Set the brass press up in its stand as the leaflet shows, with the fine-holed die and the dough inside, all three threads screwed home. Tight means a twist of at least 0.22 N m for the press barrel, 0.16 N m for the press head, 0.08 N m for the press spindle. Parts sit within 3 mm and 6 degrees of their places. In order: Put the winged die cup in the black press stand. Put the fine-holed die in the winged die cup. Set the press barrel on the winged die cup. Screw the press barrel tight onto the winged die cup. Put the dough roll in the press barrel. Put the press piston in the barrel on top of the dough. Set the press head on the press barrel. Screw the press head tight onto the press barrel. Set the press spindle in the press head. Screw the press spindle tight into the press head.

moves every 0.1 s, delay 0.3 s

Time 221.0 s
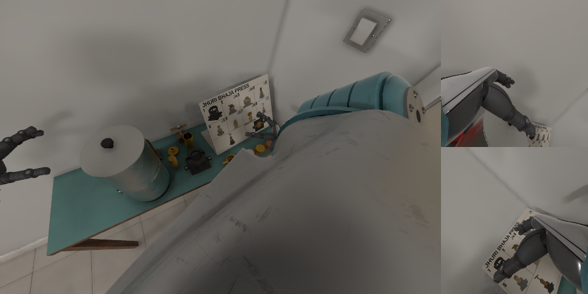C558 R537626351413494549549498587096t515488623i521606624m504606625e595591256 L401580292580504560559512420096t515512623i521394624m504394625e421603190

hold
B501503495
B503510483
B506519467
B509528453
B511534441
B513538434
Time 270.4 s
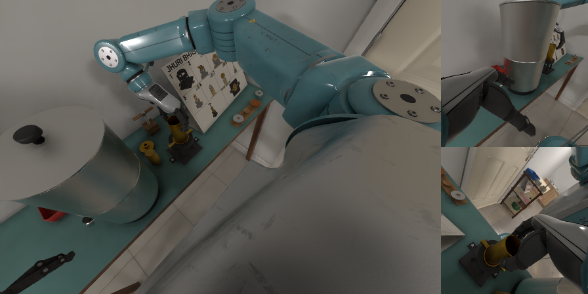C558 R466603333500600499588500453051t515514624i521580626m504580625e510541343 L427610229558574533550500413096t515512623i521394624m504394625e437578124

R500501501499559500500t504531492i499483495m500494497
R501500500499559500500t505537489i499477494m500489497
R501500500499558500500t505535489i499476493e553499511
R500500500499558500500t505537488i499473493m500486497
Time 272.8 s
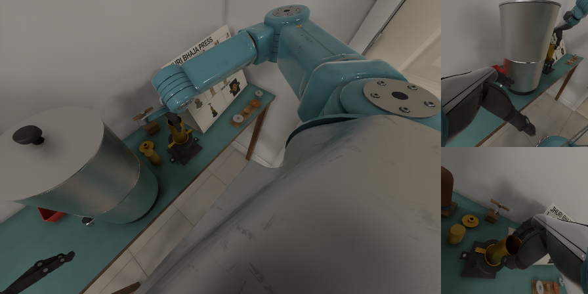C558 R466604334500600499454500589046t515516624i520577625m504575625e540547350 L427609229558575533550500413096t515512623i521394624m504394625e437578124

Rt499491500i501510500m500510500
Rt499494500i501506500m500506500
Ri501500500
R500500500500486500500i500498500
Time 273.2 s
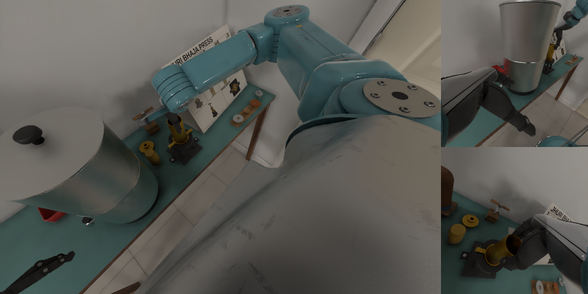C558 R466604334500600499454500589057t516511624i520584625m504582625e540547350 L427609229558575533550500413096t515512623i521394624m504394625e437578124

R500500500500463500500
R501500501500448500500t500501500e548491498
R501500500500445501500
R500500500500448501500e531487496
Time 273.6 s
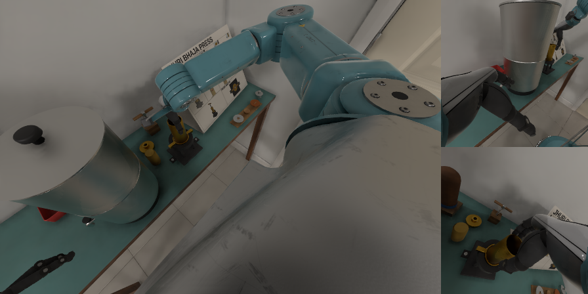C558 R466604333500600499442501581065t515507624i521586625m504586625e542547350 L427610229558574533550500413096t515512623i521394624m504394625e437578124

R500499500500454501500
R499498501499458501500
R499499501499460501500
R499500501500461501500
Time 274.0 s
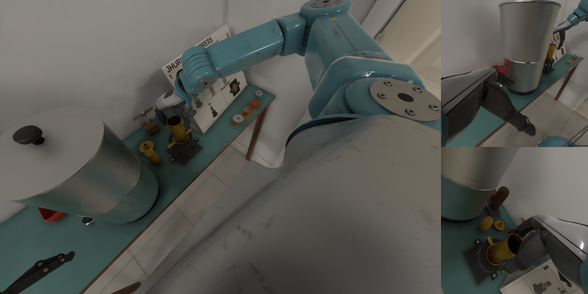C558 R466604333501600500402501519064t515507624i521586625m504586625e558543349 L427610229558574533550500413096t515512623i521394624m504394625e437578124

R499500501500461500500
R500500500500455500500e478515503
R500500499500448500500
R500500499500443501500
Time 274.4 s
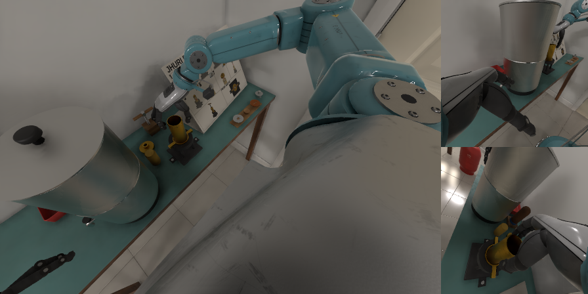C558 R466604334500600500407500463064t515507624i521586625m504586625e558541349 L427610229558575533550500413096t515512623i521394624m504394625e437578124

R499499500500442501500
R500500499500442500500e446503496
R500501499501442499500
R500500500502442500500e448493490
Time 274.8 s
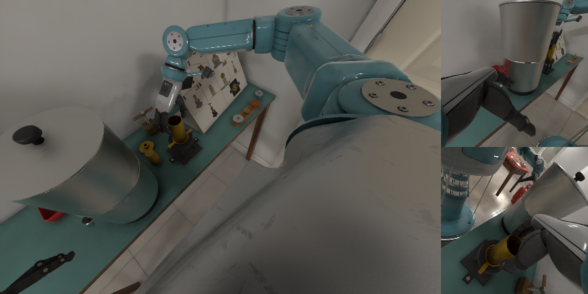C558 R466604334499600500457499410064t515507624i521586625m504586625e546547350 L427609229558575533550500413096t515512623i521394624m504394625e437578124

R500500501502442500500
R500499501502443500500e459490487
R500500500502443499500t500501500i500499500m500499500e465482486
R500500501502457499500t500507500i500493500m500493500
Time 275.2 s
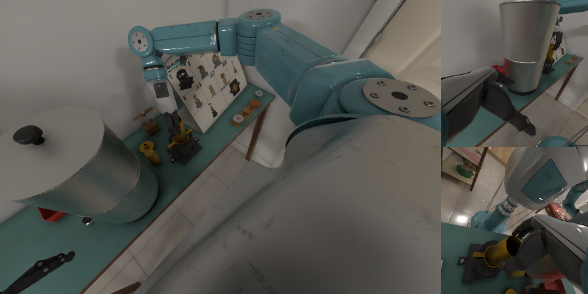C558 R466604333498600499538500408064t515507624i521586625m504586625e524547348 L427610229558575533550500413096t515512623i521394624m504394625e437578124

R500499501501478499500t500512500i500488500m500488500
R501500501501493500500t500512500i500488500m500488500
R500500501501498500500t500506500i500493500m500490500
Rt501508499i500496499m500500499
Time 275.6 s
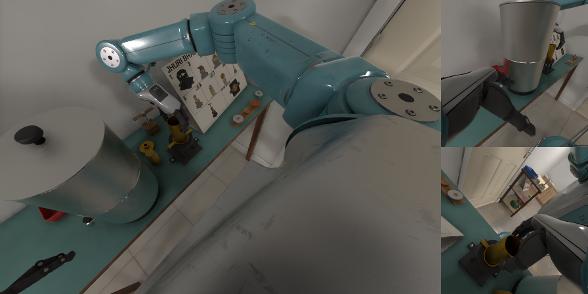C558 R466604334499600499588500452055t515511624i521582625m504582625e511543343 L427610229558575533550500413096t515512623i521394624m504394625e437578125

Rt502524495i500487497m500497498
Rt503537489i499478494m501492497
Rt503536489i499477494m501490497
R501500500500507500500t504538487i499473492m501486496e504498502
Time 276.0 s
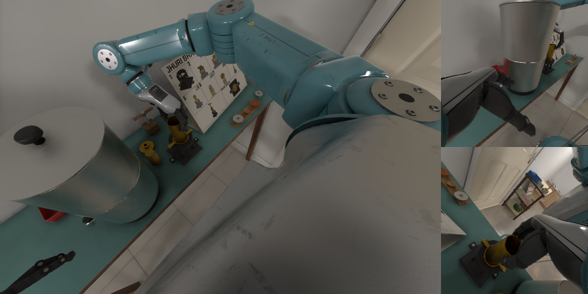C558 R466604334500600499590500456044t515516625i521576625m504575625e510542342 L427610229558575533550500413096t515512623i521394624m504394625e437578125

R501500501500528500500
R501500501500547500500e523502510
R501500501500557500500
R501500500499559500500e541502514
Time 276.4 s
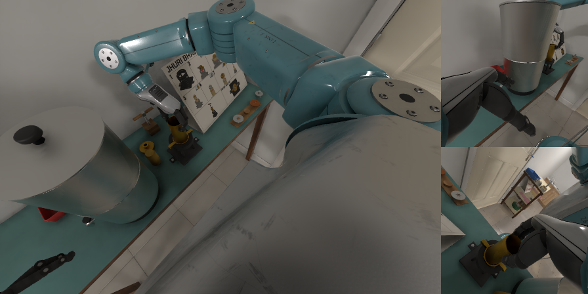C558 R466604333499600500586500448042t514518624i521576625m504575625e510542343 L427610229558574533550500413096t515512623i521394624m504394625e437578124

R501500501499559500500
R501500501499558500500t505536488i499474493m500487497e551499511
R501500500499558500500
R501500500499559500500
